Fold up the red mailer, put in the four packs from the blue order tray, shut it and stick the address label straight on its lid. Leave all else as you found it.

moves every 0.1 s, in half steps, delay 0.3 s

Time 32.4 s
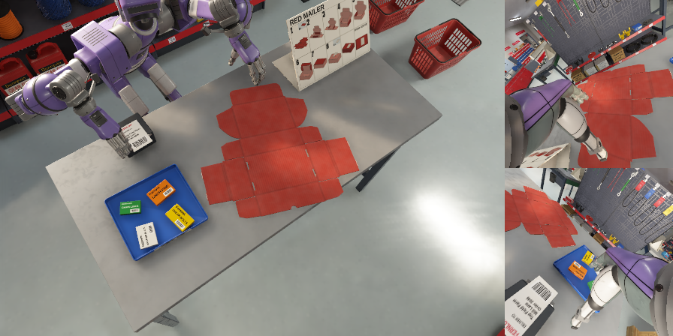C564 R407761398500600500577500436096t515488623i521606624m504606625r487607622e331758428 L508744458500600500423500564096t515512623i521394624m504394625r487393622e503746528

hold
R500496500 L500494500
R498484500e496482503 L498482500e496484501
R498468502e493462507 L498468502e494470501
R498454502e494446509 L498454502e492460500
R500446500e494438511 L498446500e487454496
R500450500500500498500e494442509 L498450498500500498500e489456496
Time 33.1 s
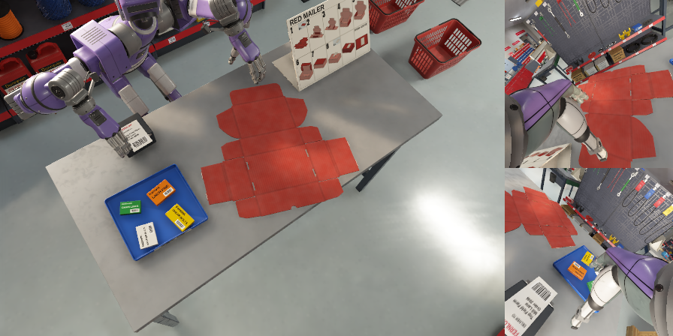C564 R407758398500600500577500436096t515488623i521606624m504606625r487607622e331756429 L508741458500600500423500564096t515512623i521394624m504394625r487393622e502744528

R500454500e494446509 L500454500e492460500
R500456500e494448509 L502458500e494462499
R500460500e495448507 L502460500e494462499
R500456500e494444509 L500456500e492458500
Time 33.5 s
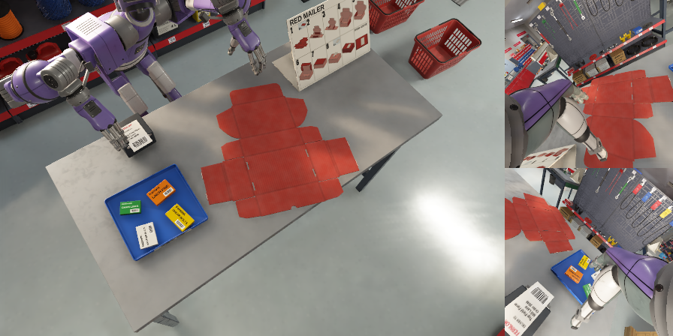C564 R407748399501600500577499436096t515488623i521606624m504606625r487607622e329744431 L507730458501600500423501564096t515512623i521394624m504394625r487393622e500735527

R500456500e496444509 L498456500e492460500
R500460500e496448509 L500460500e493464497
R502462500e495448507 L502462500e493466497
R502466498e495450507 L502468498e496468501
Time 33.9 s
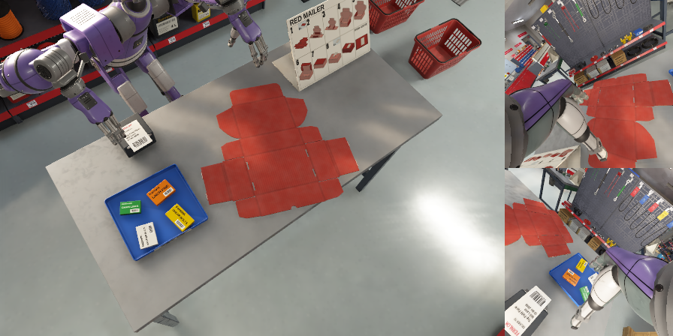C564 R407738399501600500577499436096t515488623i521606624m504606625r487607622e328732433 L507721458501600500423501564096t515512623i521394624m504394625r487393622e498726527

R502482498500500502500e495464505 L502482498500500502500e498478502
L504498497
hold
L500500500
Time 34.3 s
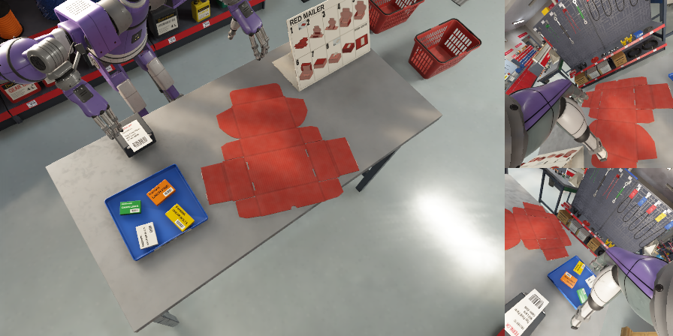C564 R407731398501600500577499436096t515488623i521606624m504606625r487607622e327721434 L508713458501600500423500564096t515512623i521394624m504394625r487393622e496718526

hold
hold
hold
B500498500
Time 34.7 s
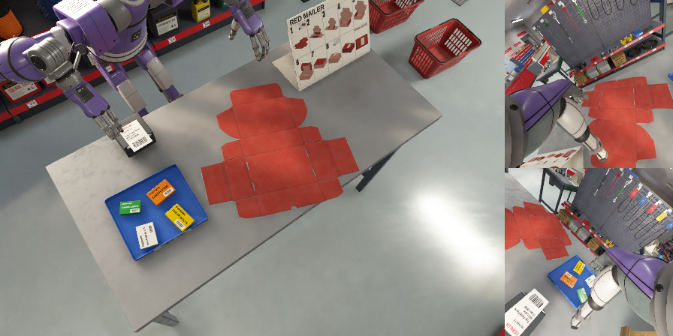C564 R407731398500600500577500436096t515488623i521606624m504606625r487607622e327719435 L508714458500600500423500564096t515512623i521394624m504394625r487393622e497718527

B499496500
B498493500
B497490500
B497488500
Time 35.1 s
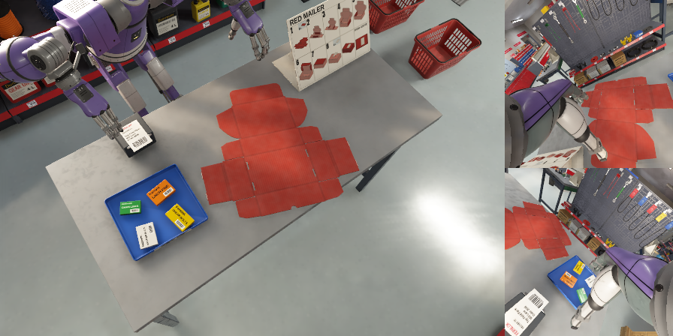C564 R407731398500600500577500436096t515488623i521606624m504606625r487607622e326719434 L508714458500600500423500564096t515512623i521394624m504394625r487393622e496718526

B497486500
B496483500
B495481500
B495479500
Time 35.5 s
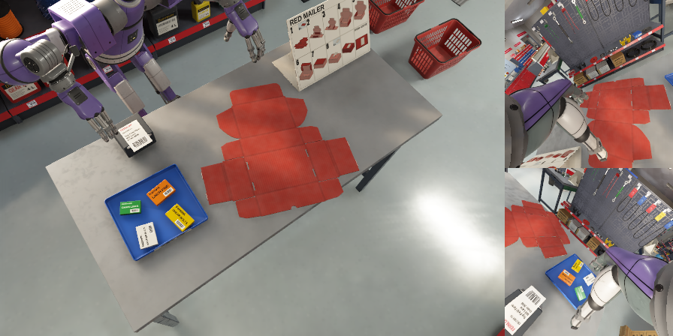C564 R403731396500600500577500436096t515488623i521606624m504606625r487607622e323719432 L504714455500600500423500564096t515512623i521394624m504394625r487393622e493718524

B495477500
B494474501
B493472501
B493470500
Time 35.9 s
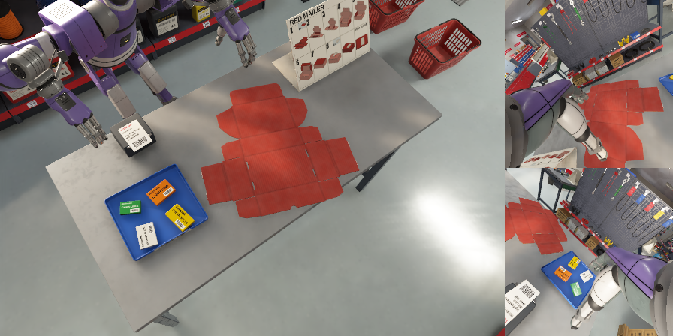C564 R396731390500600500577500436096t515488623i521606624m504606625r487607622e317719427 L497713450500600500423500564096t515512623i521394624m504394625r487393622e487718519

B492470500
B492468500
B492466500
B492464500
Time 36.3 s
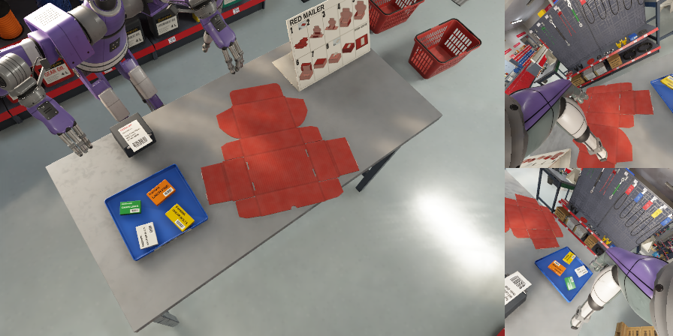C564 R386731383500600500577500436096t515488623i521606624m504606625r487607622e307719420 L487714443500600500423500564096t515512623i521394624m504394625r487393622e477718512

B491463501
B490462501
B490460500
B490460500
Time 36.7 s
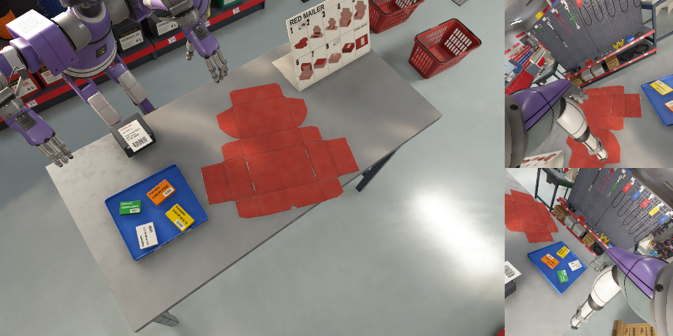C564 R375731374500600500577500436096t515488623i521606624m504606625r487607622e296719411 L475714434500600500423500564096t515512623i521394624m504394625r487393622e465718504

B490459500
B490459500
B490458500
B490459500
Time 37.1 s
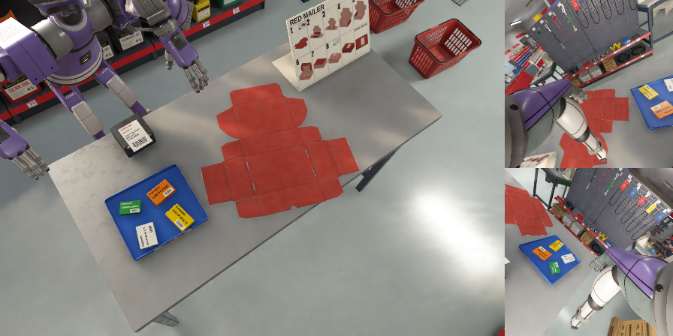C564 R361731364500600500577500436096t515488623i521606624m504606625r487607622e282719401 L462714424500600500423500564096t515512623i521394624m504394625r487393622e452718494

B490459501
B490459501
B490460500
B490460500
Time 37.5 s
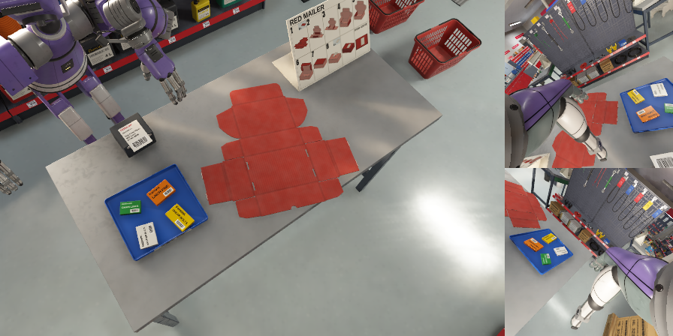C564 R346731353500600500577500436096t515488623i521606624m504606625r487607622e268719390 L447714413500600500423500564096t515512623i521394624m504394625r487393622e437718483

B491460500
B491460500
B491462500
B491463501
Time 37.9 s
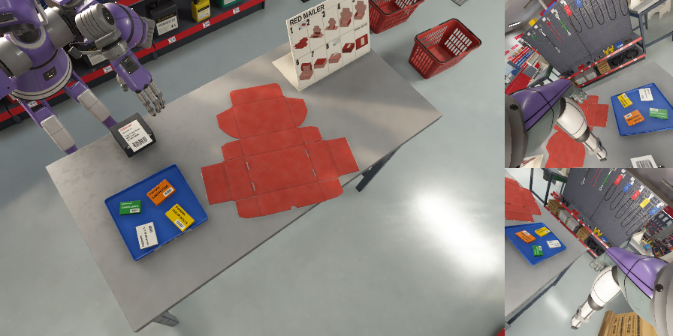C564 R333731343500600500577500436096t515488623i521606624m504606625r487607622e254719380 L433714403500600500423500564096t515512623i521394624m504394625r487393622e423718473

B491464501
B491465500
B492467500
B493469500
